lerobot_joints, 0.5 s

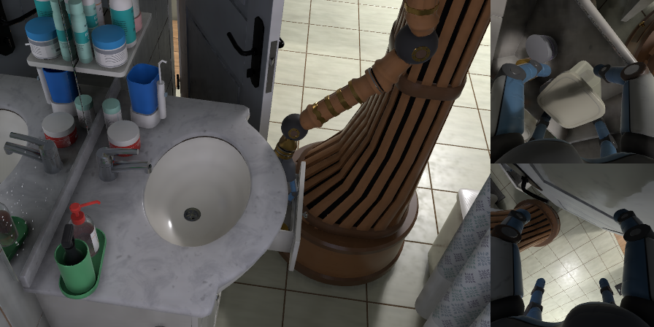R joints -93 -55 80 147 62 -104 134, 410 -259 1204, 9 14 -99, 23 -97 -12, 195, tips 0 -110 179, 109 0 179, 0 109 179, -109 0 179. L joints 2 -17 6 65 -15 -34 93, 332 352 587, 22 22 -95, 1 -98 -22, 124, tips 0 67 179, 67 0 179, 0 -76 179, -62 0 179. Torso joints 623. Camera 326 1469 1942, 5 -68 -73, -99 -13 6
{"right_j1.pos": -92.8, "right_j2.pos": -55.2, "right_j3.pos": 79.6, "right_j4.pos": 146.6, "right_j5.pos": 61.6, "right_j6.pos": -103.5, "right_j7.pos": 133.9, "right_grip.pos": 100, "right_thumb_x.pos": 0.0, "right_thumb_y.pos": -109.6, "right_thumb_z.pos": 178.9, "right_index_x.pos": 109.4, "right_index_y.pos": -0.1, "right_index_z.pos": 179.0, "right_middle_x.pos": 0.0, "right_middle_y.pos": 109.4, "right_middle_z.pos": 179.0, "right_ring_x.pos": -109.4, "right_ring_y.pos": -0.1, "right_ring_z.pos": 179.0, "left_j1.pos": 2.4, "left_j2.pos": -17.0, "left_j3.pos": 6.1, "left_j4.pos": 65.4, "left_j5.pos": -15.4, "left_j6.pos": -34.5, "left_j7.pos": 93.1, "left_grip.pos": 63, "left_thumb_x.pos": 0.0, "left_thumb_y.pos": 67.2, "left_thumb_z.pos": 178.9, "left_index_x.pos": 67.0, "left_index_y.pos": 0.0, "left_index_z.pos": 178.8, "left_middle_x.pos": 0.2, "left_middle_y.pos": -76.0, "left_middle_z.pos": 178.6, "left_ring_x.pos": -62.2, "left_ring_y.pos": -0.4, "left_ring_z.pos": 179.1, "t1.pos": 622.6}

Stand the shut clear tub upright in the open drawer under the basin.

{"right_j1.pos": -92.6, "right_j2.pos": -55.2, "right_j3.pos": 79.4, "right_j4.pos": 146.8, "right_j5.pos": 61.5, "right_j6.pos": -103.5, "right_j7.pos": 133.9, "right_grip.pos": 100, "right_thumb_x.pos": 0.0, "right_thumb_y.pos": -109.6, "right_thumb_z.pos": 178.9, "right_index_x.pos": 109.3, "right_index_y.pos": -0.1, "right_index_z.pos": 179.0, "right_middle_x.pos": 0.0, "right_middle_y.pos": 109.3, "right_middle_z.pos": 179.0, "right_ring_x.pos": -109.3, "right_ring_y.pos": -0.1, "right_ring_z.pos": 179.0, "left_j1.pos": 2.6, "left_j2.pos": -19.4, "left_j3.pos": 5.5, "left_j4.pos": 69.8, "left_j5.pos": -15.0, "left_j6.pos": -36.7, "left_j7.pos": 93.1, "left_grip.pos": 59, "left_thumb_x.pos": 0.0, "left_thumb_y.pos": 67.8, "left_thumb_z.pos": 178.9, "left_index_x.pos": 68.4, "left_index_y.pos": 0.0, "left_index_z.pos": 178.8, "left_middle_x.pos": 0.2, "left_middle_y.pos": -67.6, "left_middle_z.pos": 178.7, "left_ring_x.pos": -81.9, "left_ring_y.pos": 0.8, "left_ring_z.pos": 177.0, "t1.pos": 622.8}
